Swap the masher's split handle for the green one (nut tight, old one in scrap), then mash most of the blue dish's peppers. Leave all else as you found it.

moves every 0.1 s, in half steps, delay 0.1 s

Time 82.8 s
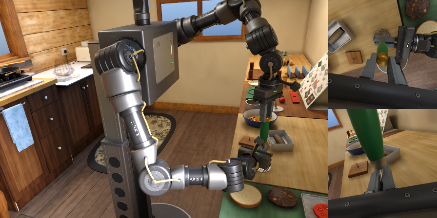C523 R588641462565514575575500434005e481626408 L583608456500600500414500449026e575508512

L501500502500634500500e500500500
L500500500500634500500e499500498
L500500500499634498500e497496499
L500500500500634500500e496496498
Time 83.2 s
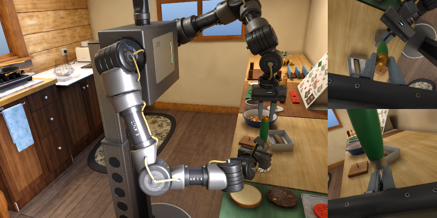C523 R588641462565514575575500434005e480626408 L583608456499600500406500535026e575508512

L500500500500634500500e499500498
L500500500500634500500
L500500500500618500515
L500500500500536500507
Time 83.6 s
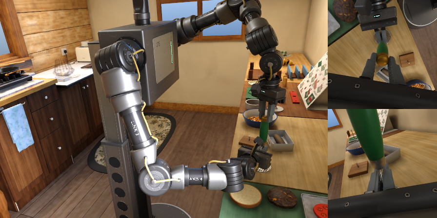C523 R587641462565514575575500434005e480626408 L583608456500600500467500595026e575508512

L500500500500444500500
L500500500500382500500
L500500500500368500500
L500500500500366500500
